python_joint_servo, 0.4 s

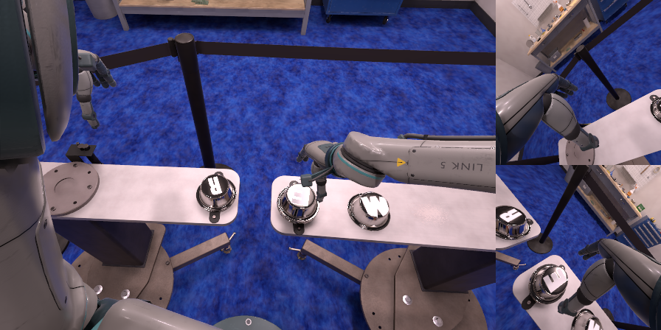R joints 126 30 45 119 57 41 -120, 495 -19 160, -2 -3 -100, 87 50 -3, 93, tips 15 -10 122, 24 104 119, 6 105 123, -9 31 78, -18 32 71. L joints 165 -19 -48 126 -125 44 100, 429 418 335, 0 0 -100, -94 -33 0, 93, tips 15 10 122, 21 -103 119, 4 -105 123, -13 -106 119, -28 -102 98. Torso joints 770. Camera 119 21 696, 55 17 -81, 29 -96 0
right.servo_j([2.195, 0.530, 0.784, 2.072, 0.989, 0.710, -2.099])
right.gripper.move(0.093)
right.move_thumb(0.015, -0.010, 0.122)
right.move_index(0.024, 0.104, 0.119)
right.move_middle(0.006, 0.105, 0.123)
right.move_ring(-0.009, 0.031, 0.078)
right.move_little(-0.018, 0.032, 0.071)
left.servo_j([2.882, -0.325, -0.838, 2.195, -2.175, 0.775, 1.752])
left.gripper.move(0.093)
left.move_thumb(0.015, 0.010, 0.122)
left.move_index(0.021, -0.103, 0.119)
left.move_middle(0.004, -0.105, 0.123)
left.move_ring(-0.013, -0.106, 0.119)
left.move_little(-0.028, -0.102, 0.098)
torso.move(0.770)

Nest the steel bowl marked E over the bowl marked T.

right.servo_j([2.344, 0.614, 0.773, 2.108, 1.219, 0.728, -2.317])
right.move_thumb(0.015, -0.009, 0.122)
right.move_little(-0.018, 0.033, 0.071)
